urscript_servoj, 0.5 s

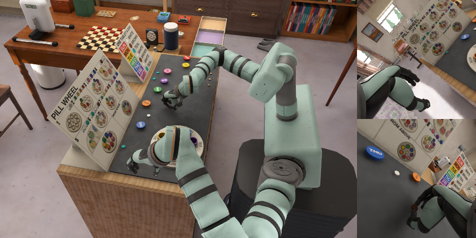R joints 89 61 -60 120 98 -127 141, 559 -171 19, 1 -2 -100, 91 -40 2, 6, tips 14 25 90, 15 51 91, 5 36 59. L joints 105 99 -52 116 124 -99 73, 510 299 210, 0 0 -100, -100 7 0, 45, tips 13 -11 105, 18 -69 106, 3 -68 105. Torso joints 113. Camera 325 713 881, 15 -68 -72, -98 -22 1
servoj([1.5581, 1.0654, -1.0490, 2.0885, 1.7022, -2.2194, 2.4598]) # right
rq_move(236) # right
set_thumb([0.014, 0.025, 0.090]) # right
set_index([0.015, 0.051, 0.091]) # right
set_middle([0.005, 0.036, 0.059]) # right
servoj([1.8334, 1.7318, -0.9147, 2.0306, 2.1687, -1.7261, 1.2786]) # left
rq_move(112) # left
set_thumb([0.013, -0.011, 0.105]) # left
set_index([0.018, -0.069, 0.106]) # left
set_middle([0.003, -0.068, 0.105]) # left
set_torso([0.113])

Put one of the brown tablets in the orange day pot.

servoj([1.7806, 0.9010, -1.1169, 1.9991, 1.9102, -2.3088, 2.5532]) # right
rq_move(243) # right
set_thumb([0.014, 0.027, 0.089]) # right
set_middle([0.005, 0.036, 0.060]) # right
rq_move(111) # left
set_thumb([0.013, -0.010, 0.105]) # left
set_middle([0.003, -0.069, 0.106]) # left
